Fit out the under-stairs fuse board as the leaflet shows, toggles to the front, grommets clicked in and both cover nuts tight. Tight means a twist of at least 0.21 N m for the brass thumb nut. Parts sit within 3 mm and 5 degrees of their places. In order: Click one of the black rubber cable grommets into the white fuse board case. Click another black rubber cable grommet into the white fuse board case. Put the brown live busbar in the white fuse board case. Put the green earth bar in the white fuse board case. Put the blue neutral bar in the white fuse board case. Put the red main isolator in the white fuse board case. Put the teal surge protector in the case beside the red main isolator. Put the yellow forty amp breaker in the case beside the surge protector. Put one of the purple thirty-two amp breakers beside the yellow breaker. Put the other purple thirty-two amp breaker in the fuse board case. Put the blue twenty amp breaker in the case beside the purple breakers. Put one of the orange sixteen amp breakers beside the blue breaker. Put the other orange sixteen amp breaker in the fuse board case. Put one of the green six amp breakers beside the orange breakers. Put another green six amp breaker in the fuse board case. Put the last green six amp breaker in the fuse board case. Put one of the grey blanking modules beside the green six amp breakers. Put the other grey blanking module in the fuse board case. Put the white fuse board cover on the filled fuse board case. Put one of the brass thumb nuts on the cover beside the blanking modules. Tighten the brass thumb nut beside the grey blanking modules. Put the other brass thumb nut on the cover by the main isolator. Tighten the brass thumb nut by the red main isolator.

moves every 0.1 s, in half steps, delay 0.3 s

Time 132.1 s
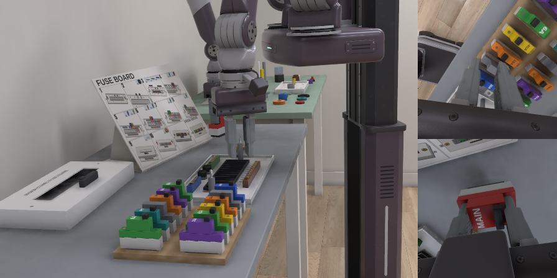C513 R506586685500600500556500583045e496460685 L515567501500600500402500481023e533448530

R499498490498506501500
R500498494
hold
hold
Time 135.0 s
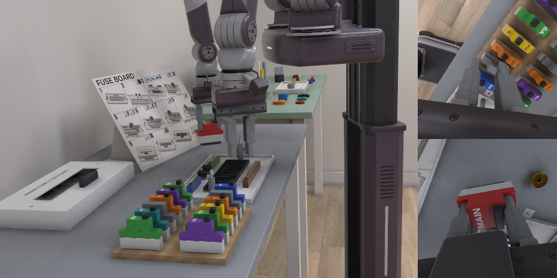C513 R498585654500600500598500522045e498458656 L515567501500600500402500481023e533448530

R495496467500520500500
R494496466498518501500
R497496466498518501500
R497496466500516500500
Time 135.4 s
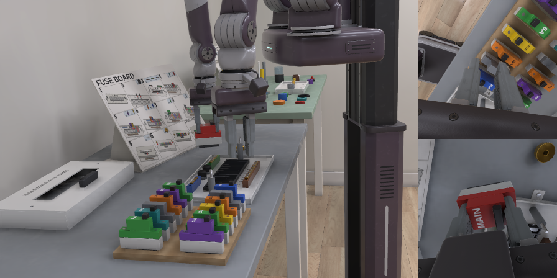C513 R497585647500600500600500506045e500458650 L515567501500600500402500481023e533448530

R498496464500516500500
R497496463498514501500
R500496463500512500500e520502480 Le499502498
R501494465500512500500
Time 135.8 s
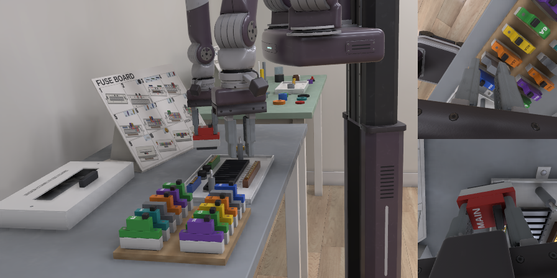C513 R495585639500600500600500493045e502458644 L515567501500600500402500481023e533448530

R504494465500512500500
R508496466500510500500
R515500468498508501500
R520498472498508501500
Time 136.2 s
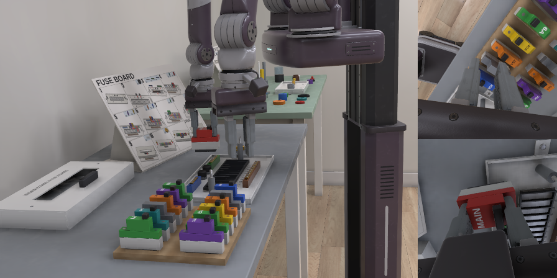C513 R495585631500600500599500483045e505459640 L515567501500600500402500481023e533448530

R527498476500506500500
R531498481500504500500
R533500487
R535498488
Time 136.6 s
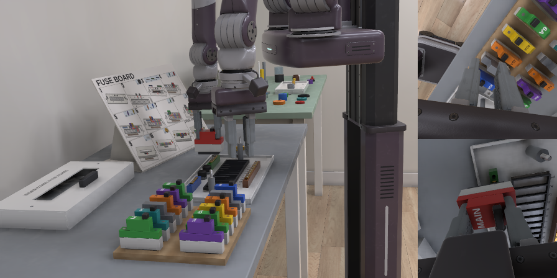C513 R498585624500600500597500477045e509459634 L515567501500600500402500481023e533448530

R535498491
R537498491500502500500
R539498493
R537498491
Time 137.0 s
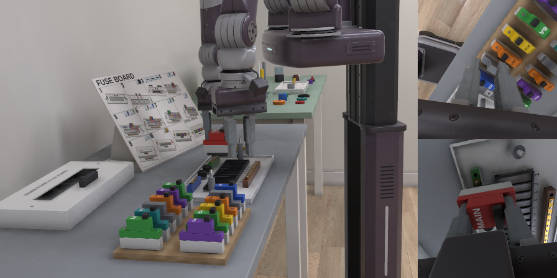C513 R506585620500600500597500476045e514459629 L515567501500600500402500481023e533448530

R535500491
R530502492
R520508496
R509512498
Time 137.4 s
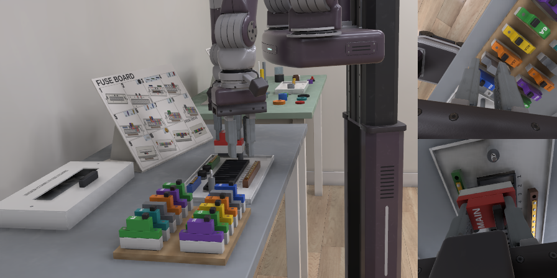C513 R513585619500600500597500475045e518459626 L515567501500600500402500481023e533448530

R503510500
R501504502
R501500502
Re509504513
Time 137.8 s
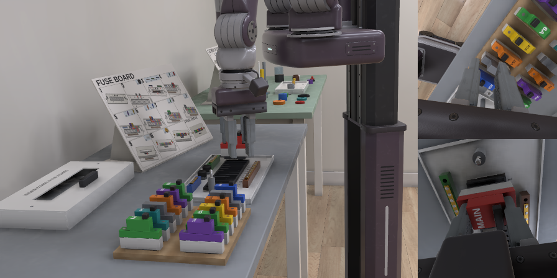C513 R516588617500600500597500475045e520461623 L515567501500600500402500481023e533448530

Re509502513
Re508502512
Re505502509
Re507502508
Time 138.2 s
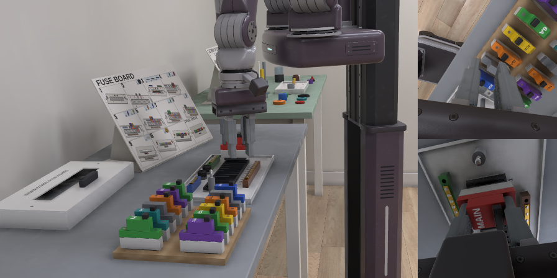C513 R516588617500600500597500475045e520462623 L515567501500600500402500481023e533448530

Re507502508
Re505500506
hold
R503500503
R504502505e505506506 Le499502498
R505504503
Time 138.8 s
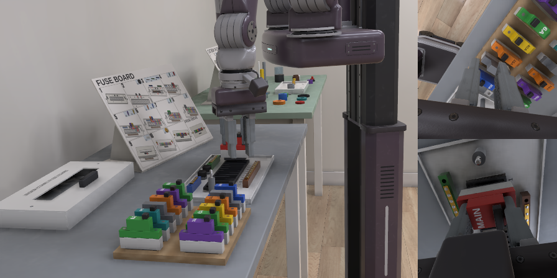C513 R516588617500600500597500475045e521462624 L515567501500600500402500481023e533448530

R505504503
R503502503
R501504502e504508505 Le499502496
R501504502
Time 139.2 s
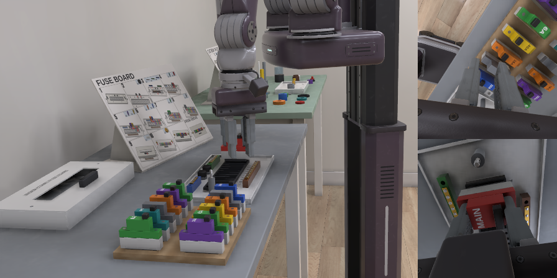C513 R516589617500600500597500475045e521463625 L515567501500600500402500481023e533448530

R503504503
R503502503
R503502503
R503504503
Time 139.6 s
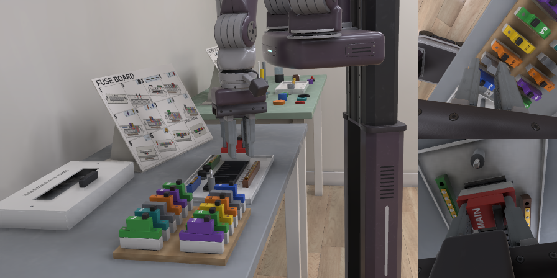C513 R516591617500600500597500475045e522464625 L515567501500600500402500481023e533448530

R503504503
R503504503
R503504503
R503498503
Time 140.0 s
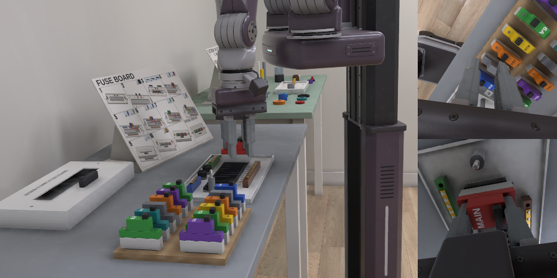C513 R516592617500600500597500475045e521465624 L515567501500600500402500481023e533448530

hold
hold
hold
hold
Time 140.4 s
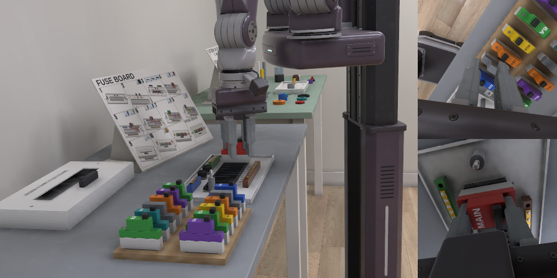C513 R516592617500600500597500475045e521465624 L515567501500600500402500481023e533448530

hold
R501500502
R501504502e505508506 Le497502497
R503506503
R503508503
hold
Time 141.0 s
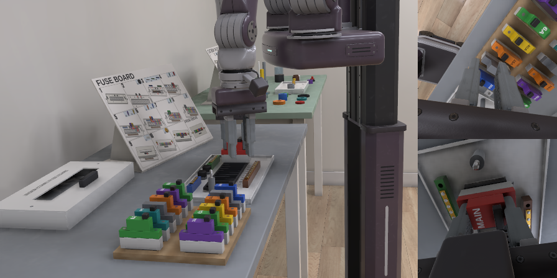C513 R516592617500600500597500475045e521465624 L515567501500600500402500481023e533448530

hold
R504506502500500500515
R504502502500500500513
R503500500
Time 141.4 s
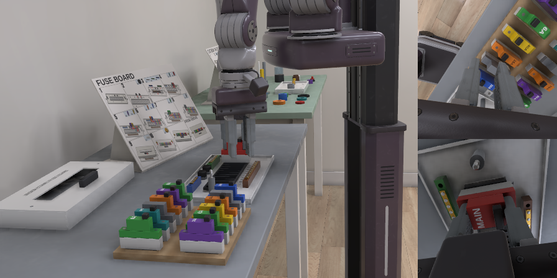C513 R516592617500600500597500475045e521465625 L515567501500600500402500481023e533448530

R500496500
hold
hold
hold
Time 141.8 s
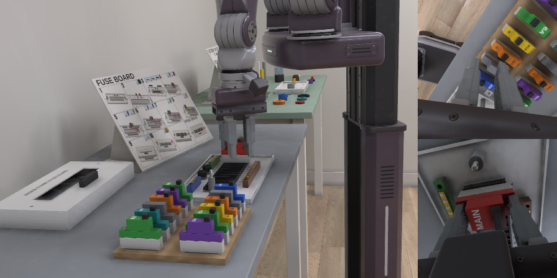C513 R516592617500600500597500475058e521465624 L515567501500600500402500481023e533448530

R503498503
R503496503
R503492503
R501486502
R503472503
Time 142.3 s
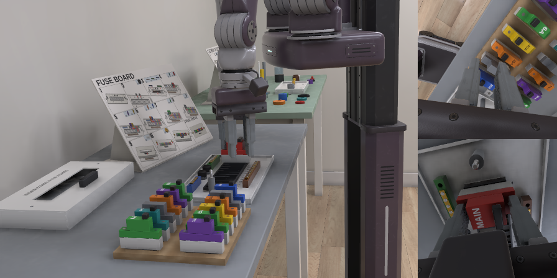C513 R516592617500600500597500475058e521465624 L515567501500600500402500481023e533448530

R501458504
R495442510500494500500e497444508 Le501502502
R490436519500488500500
R481450538500478500500
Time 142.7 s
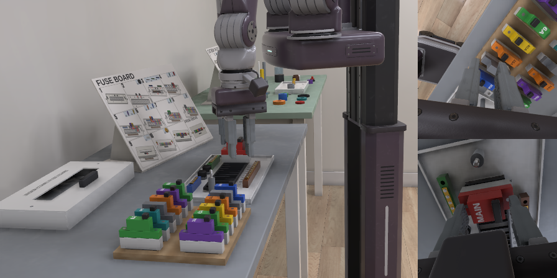C513 R516587617500600500597500475058e522462625 L515567501500600500402500481023e533448530

R472472556500470500500
R466488564500466500500
R464498569500464500500e468498555 Le499500498
R466502567500462500500
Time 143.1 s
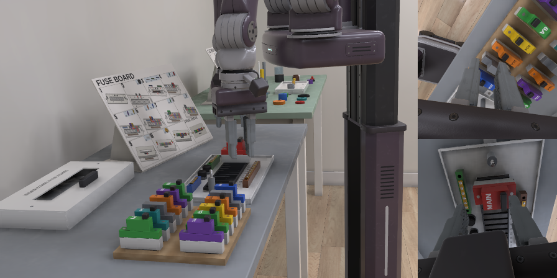C513 R513576623500600500599500486058e521451630 L515567501500600500402500481023e533448530

R464500569500462500500e480502565 Le497502497
R465496566502462499500
R466496567503464500500
R467498569501464502500e485500561
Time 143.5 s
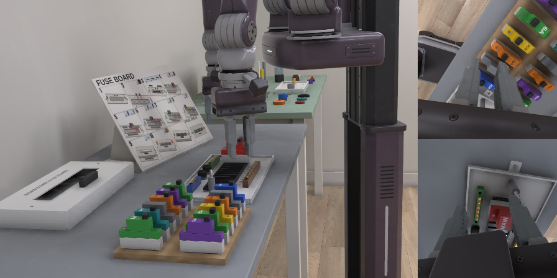C513 R506576637500600499599500513058e513449640 L515567501500600500402500481023e533448530

R473498572501464502500e483500563
R478498575501462502500
R482500574501462502500e490502562
R489500576501462502500
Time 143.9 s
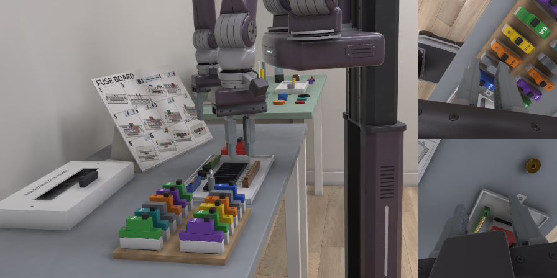C513 R499576651500600499592500538058e507449653 L515567501500600500402500481023e533448530

R496498578501464502500e500500564
R503498582501464502500
R509498586503464500500
R517498592503462500500
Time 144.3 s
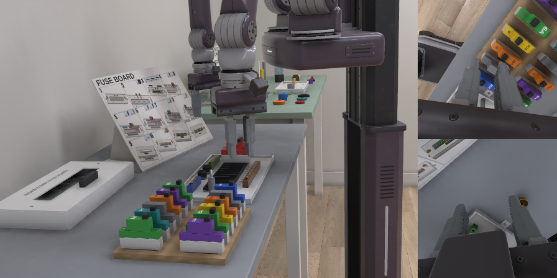C513 R496576666500600499579501562058e504450667 L515567501500600500402500481023e533448529

R525498592503464500500
R530500591503464500500
R534498590502466499500e529500573
R537498590502466499500e529500573
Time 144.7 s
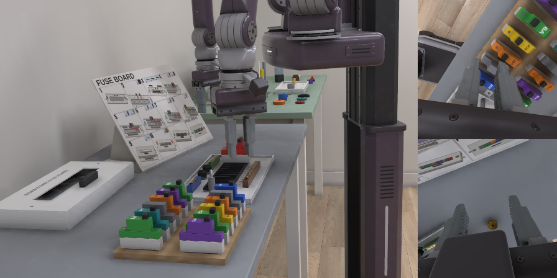C513 R499576684500600499560501580058e507449682 L515567501500600500402500481023e533448529

R539500593503466500500e533500574
R542502591503466500500e538504570
R545500588503466500500e539502569
R549500583503468500500e540502566
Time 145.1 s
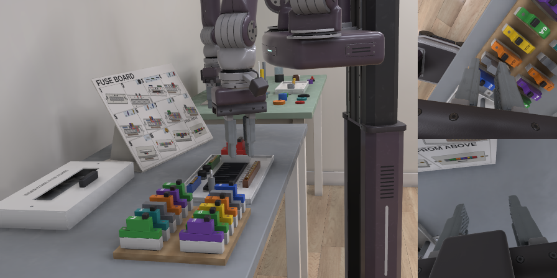C513 R506576702500600499538501593058e512449698 L515567501500600500402500481023e533448529

R552500580502470499500e584512522 Le497500497
R551500573502474499500
R548498567500476497500e525498568
R540500558500480497500
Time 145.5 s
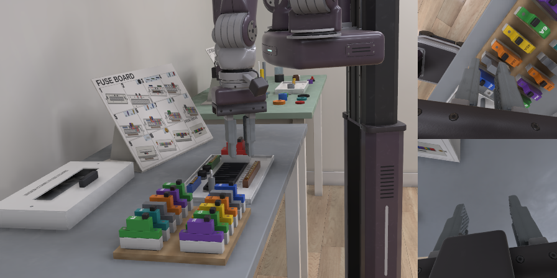C513 R515576720499600499515501599058e521450713 L515566501500600500402500481023e533448529

R534498548502486499500
R525498529502490499500e563516453 Le504504507
R516498518
Re502498517
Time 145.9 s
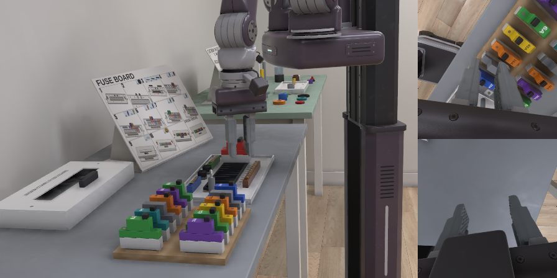C513 R524576732500600499499501600058e529450725 L515566501500600500402500481023e532448529

Re499500511
R500498503500498500500e500500500
R501498502e500500500
Re500500500
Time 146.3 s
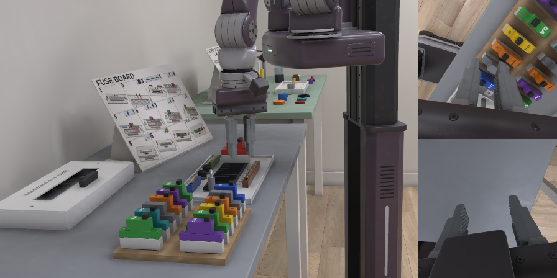C513 R527576735500600500496500600058e531449729 L515567501500600500402500481023e533448530

Re500500500
hold
hold
B500501499
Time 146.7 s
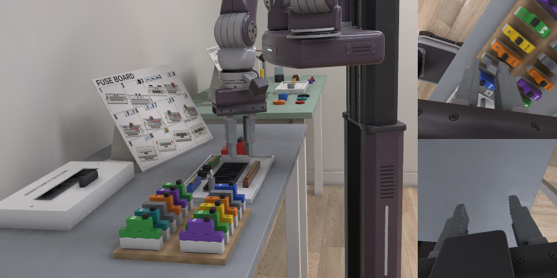C513 R527576736500600500495500600058e531449729 L515567501500600500402500481023e533448530

B497507492
B492517479
B487530464
B484542450
B481551440
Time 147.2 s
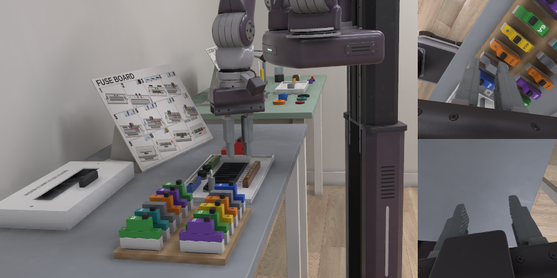C513 R529576735500600499497501600058e532449728 L513566501500600500402500482023e532448529

B479557432
B477560428
B478559429
B479555433
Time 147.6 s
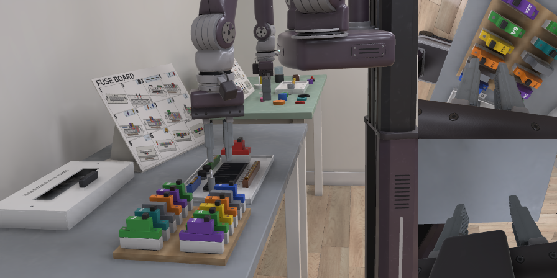C513 R557576720500600500515500599058e560449713 L500566493499600500400499500023e523448517

B481549441
B485539453
B489528467
B494515482
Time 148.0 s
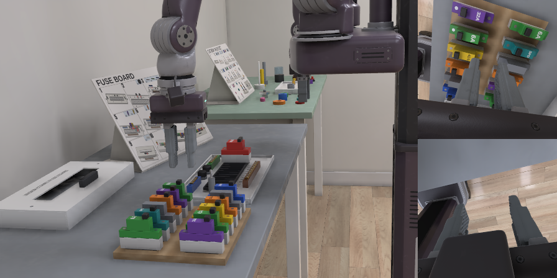C513 R584575699500600500533500594058e585449692 L484567487500600501402500520023e511448507

hold
hold
hold
hold
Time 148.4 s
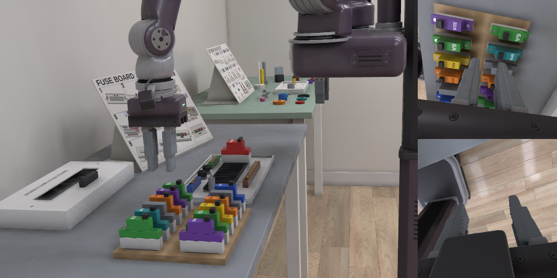C513 R591575691500600500539500592058e592449684 L478567486500600501403500526023e506448504

hold
hold
hold
hold
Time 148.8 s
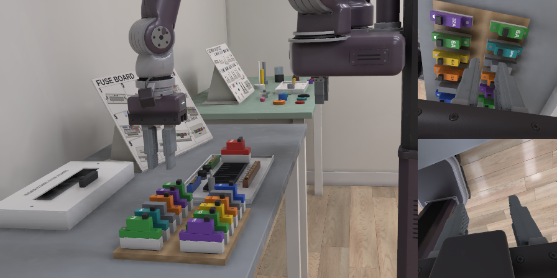C513 R591576692500600500539500592058e592449684 L478566487500600500403500526023e506448504

L500500503500500500539
L496504501
L490512501
L484520503
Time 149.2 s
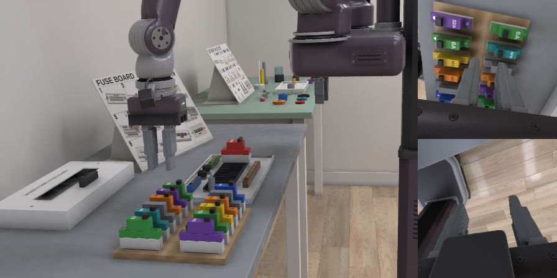C513 R591576692500600500539500592058e592449684 L478567487500600500403500526023e506448504

L478526506
L475532508
L473540508
L473546508498498501500
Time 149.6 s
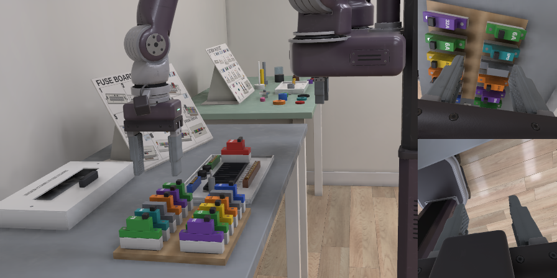C513 R591576692500600500539500592058e592449684 L475570487500600501403500526062e504451504

L480548507
L488548505
L494548502501500502500
L498544501
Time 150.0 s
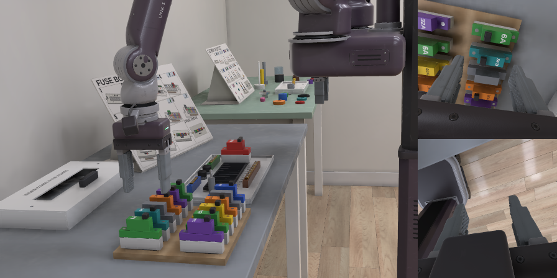C513 R591576692500600500539500592058e592449684 L469579489500600500403500525062e499459505

L502536499
L503528497
L502518499
L502510499
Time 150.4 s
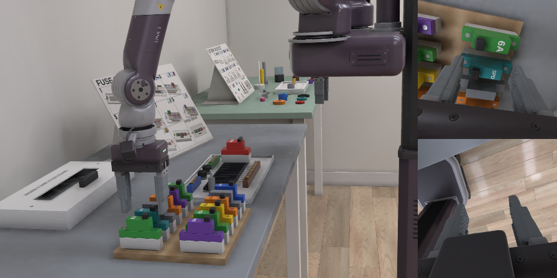C513 R591576692500600500539500592058e592449684 L468589489500600501403500525062e496468504

hold
hold
hold
L501498502500500500460
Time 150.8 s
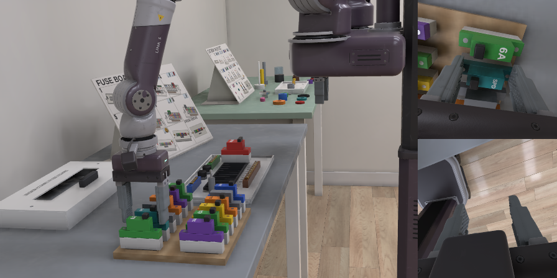C513 R591576692500600500539500592058e592449684 L468593489500600501403500525062e495473503

L503498500500500500460
L503498500500500500460
L503498500500500500490
L502498499500500500490
L502498499500500500490
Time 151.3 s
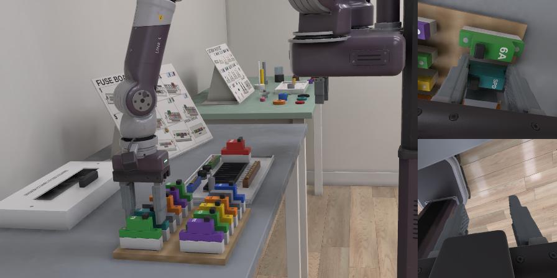C513 R591576692500600500539500592058e592449684 L468593489500600501403500525044e495473503

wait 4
L501494502
L501490502
L500480500
L498474501
L486474505498500501500
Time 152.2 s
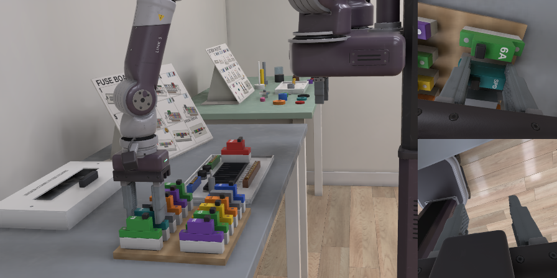C513 R591576692500600500539500592058e592449684 L468592489500600501403500525044e495472503

L470480511
L455486513
L448492514
L447496515
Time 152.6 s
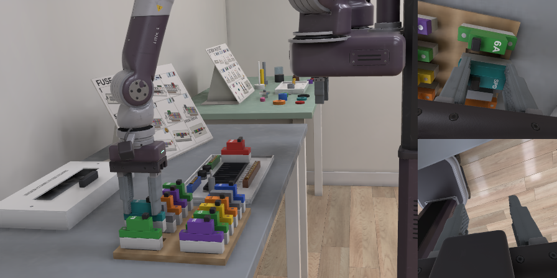C513 R591576692500600500539500592058e592449684 L466588490499600500403499525044e495469504

L448494514
L448494514
L451494517
L465496530
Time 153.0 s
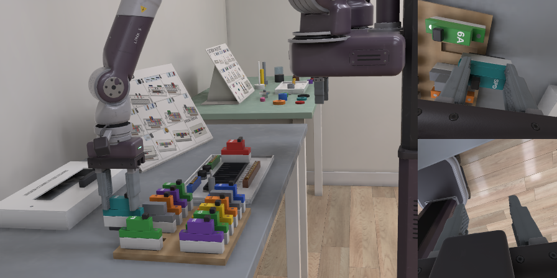C513 R591576692500600500539500592058e592449684 L455587493500600500403500525044e492471508

L486494544
L504494553
L515496553
L518498554
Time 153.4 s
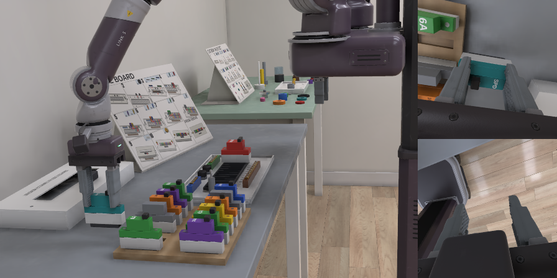C513 R591576692500600500539500592058e592449684 L446586498500600500403500525044e489475512

L516496555
L516498555
L515496553
L516496555
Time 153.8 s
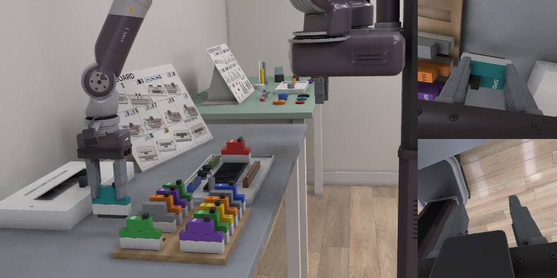C513 R591576692500600500539500592058e592449684 L448586510499600500403499525044e488472519

L516494555
L516496552
L516498552502500499500
L515496553
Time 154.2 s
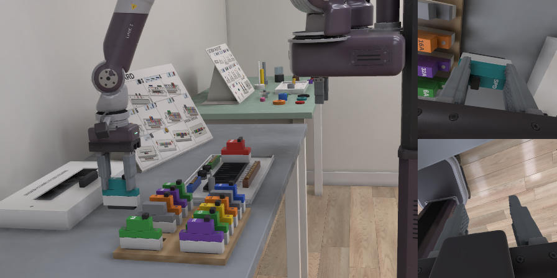C513 R591576692500600500539500592058e592449684 L451585521499600499403499525044e488469526

L518496554
L521496554
L519498552
L524498551
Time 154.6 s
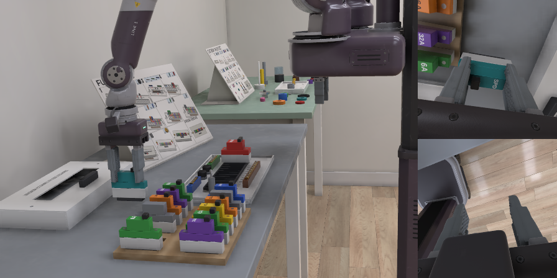C513 R591576692500600500539500592058e592449684 L455585534500600500403500525044e488466536

L528500547
L531500545
L535500543
L537498542
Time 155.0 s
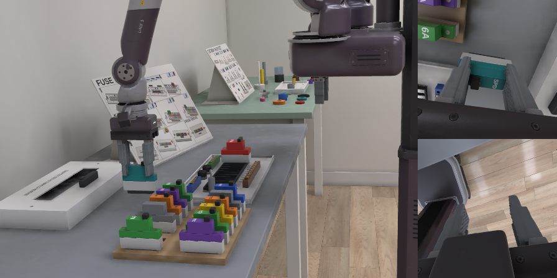C513 R591576692500600500539500592058e592449684 L459585544499600500403499525044e489465541

L536498541
L540498539
L543498537
L544498535
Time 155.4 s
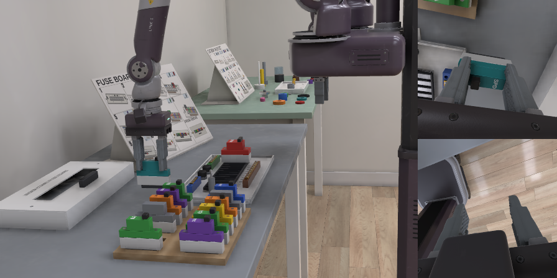C513 R591576692500600500539500592058e592449684 L466585553499600500403499525044e491463549

L543498534
L540498537
L540498537
L542498535
